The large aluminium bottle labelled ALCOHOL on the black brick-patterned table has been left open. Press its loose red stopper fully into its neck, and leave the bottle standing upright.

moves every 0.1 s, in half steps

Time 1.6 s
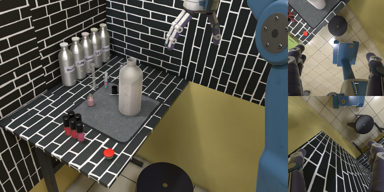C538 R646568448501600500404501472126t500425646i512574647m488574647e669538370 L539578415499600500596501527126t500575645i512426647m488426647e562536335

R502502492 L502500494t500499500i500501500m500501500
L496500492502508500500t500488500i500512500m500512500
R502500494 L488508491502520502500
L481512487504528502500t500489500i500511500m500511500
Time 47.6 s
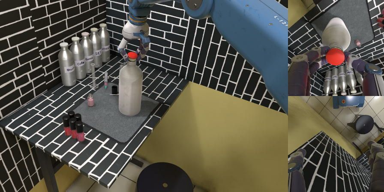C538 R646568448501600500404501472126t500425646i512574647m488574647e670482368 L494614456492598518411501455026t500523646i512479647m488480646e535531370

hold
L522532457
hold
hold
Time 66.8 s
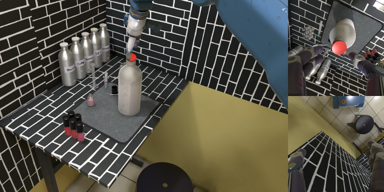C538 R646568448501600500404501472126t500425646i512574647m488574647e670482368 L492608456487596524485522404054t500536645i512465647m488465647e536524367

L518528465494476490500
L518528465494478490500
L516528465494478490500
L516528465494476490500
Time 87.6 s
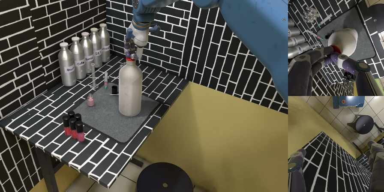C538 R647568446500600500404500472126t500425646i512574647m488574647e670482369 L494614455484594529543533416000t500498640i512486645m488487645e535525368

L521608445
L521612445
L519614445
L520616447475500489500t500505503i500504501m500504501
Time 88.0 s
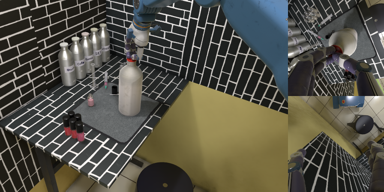C538 R648567446500600500404500472126t500425646i512574647m488574647e670482369 L494614454484594530543534416000t500501641i512490646m488490646e535525367

Lt500508504i500505501m500505501
L518616449t500510505i500507501m500506501
R487508513 L496530494494500496500t500513506i500508501m500508501
L496530494t500514506i500508500m500508500
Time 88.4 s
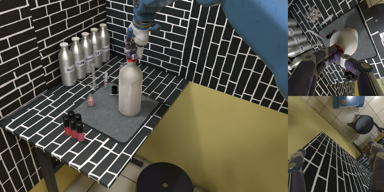C538 R647568446500600500404500472126t500425646i512574647m488574647e670482369 L493612456483593532543536417000t500507645i512495648m488495648e535524367

R488506511 Li500504499m500504499
L511538473490500496500t500508503i500498499m500498499
Lt500507504i500495499m500496499
Lt500506504
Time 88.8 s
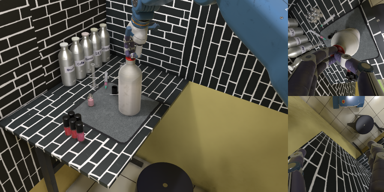C538 R646568447501600500404501472126t500425646i512574647m488574647e670482369 L493613457483594531543535417000t500505643i512495647m488495647e535523367

R496500500 Lt500504504
Lt500503503i500499500
Lt500504503
Lt500507503
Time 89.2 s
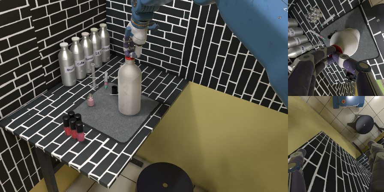C538 R646568448501600500404501472126t500425646i512574647m488574647e670482369 L493613457484594531543535417000t500501642i512491647m488492647e535523367

Lt500510504
Lt500512504
Lt500513504
Lt500513504
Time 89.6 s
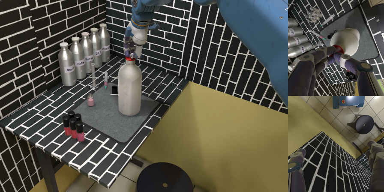C538 R646568447501600500404501472126t500425646i512574647m488574647e670482369 L493613456484594531543535417000t500505642i512492646m488492647e535523367

hold
Lt500511505
Lt500509506
Lt500505505
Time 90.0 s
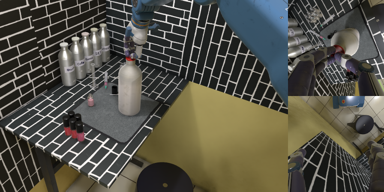C538 R646568447501600500404501472126t500425646i512574647m488574647e670482369 L493613456484594531543535417000t500505643i512492646m488492647e535523367

R498500500 Lt500502505
Lt500502505
L509532476
L509530474494500498500t500508504
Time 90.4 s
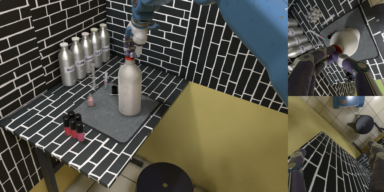C538 R646568447501600500404501472126t500425646i512574647m488574647e670482369 L493613456484594531543535417000t500501644i512491647m488491647e535523367

L509530472t500511503
L509526474t500514501
L507522476t500511499
L507516478t500511498
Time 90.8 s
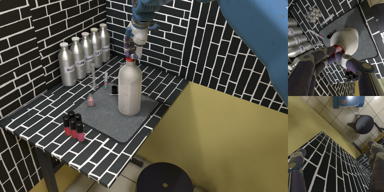C538 R646568448501600500404501472126t500425646i512574647m488574647e670482369 L493613455484594531543535417000t500507642i512492647m488492647e535522366

L507510480t500507498
L509506482t500503501
L509506480t500499502
Lt500499502
